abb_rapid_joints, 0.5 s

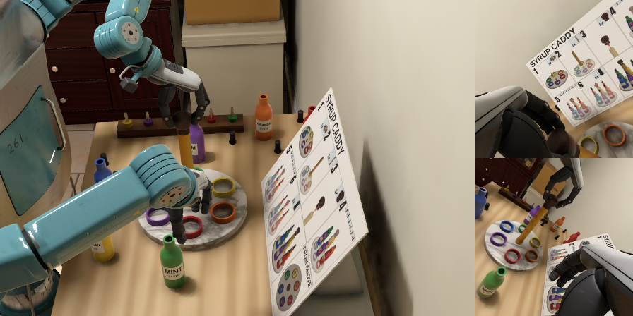R joints 92 43 -76 89 110 -71 -40, 510 -146 246, 0 0 -100, 11 99 0, 59, tips 15 10 124, 21 84 125, 4 84 125. L joints 132 25 -115 127 80 -86 127, 423 121 259, 0 -1 -100, -88 -48 0, 33, tips 17 -15 124, 24 -62 125, 7 -64 125. Torso joints 326. Base. Camera 790 -874 1026, -20 74 -64, 97 23 -4
T_ROB_R: MoveAbsJ [91.7,42.9,-76.2,88.9,109.6,-71.4,-40.0], vmax, fine, tool0;
T_ROB_R: g_MoveTo 59.3;
T_ROB_R: Set_thumb [15.3,9.6,124.1];
T_ROB_R: Set_index [21.1,83.7,125.4];
T_ROB_R: Set_middle [4.1,84.1,125.1];
T_ROB_L: MoveAbsJ [132.0,24.8,-115.2,127.2,80.4,-85.6,127.5], vmax, fine, tool0;
T_ROB_L: g_MoveTo 32.7;
T_ROB_L: Set_thumb [17.0,-15.4,124.2];
T_ROB_L: Set_index [23.7,-62.0,124.9];
T_ROB_L: Set_middle [6.6,-64.0,124.8];
Set_torso [325.8];
Set_base [0.0,0.0,0.0];

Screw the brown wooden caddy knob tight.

T_ROB_R: MoveAbsJ [92.1,42.8,-76.1,89.0,109.6,-71.6,-39.6], vmax, fine, tool0;
T_ROB_R: g_MoveTo 59.8;
T_ROB_R: Set_thumb [15.1,10.1,124.1];
T_ROB_R: Set_index [21.0,83.9,125.4];
T_ROB_R: Set_middle [4.1,83.9,125.1];
T_ROB_L: MoveAbsJ [132.9,34.2,-116.3,133.0,71.8,-74.9,107.9], vmax, fine, tool0;
T_ROB_L: g_MoveTo 18.1;
T_ROB_L: Set_thumb [14.8,-32.2,122.1];
T_ROB_L: Set_index [22.6,-55.1,122.9];
T_ROB_L: Set_middle [6.4,-58.4,122.9];
Set_torso [324.0];
Set_base [0.1,0.1,0.0];
